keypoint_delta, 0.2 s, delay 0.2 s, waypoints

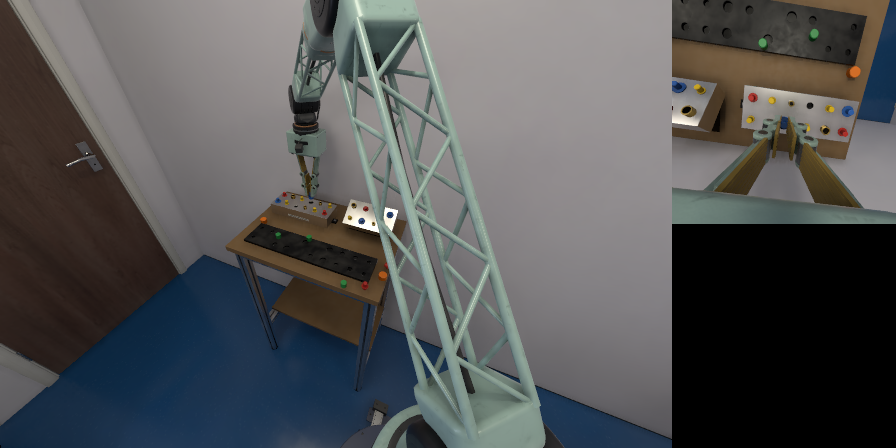R -104 519 860, 0 100 -1, -92 1 40, 12. Base. Head -21 39. Camera 1523, 0 63 78, 100 0 0

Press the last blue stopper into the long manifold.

R497525517494500505502499502 B500500499 E500500
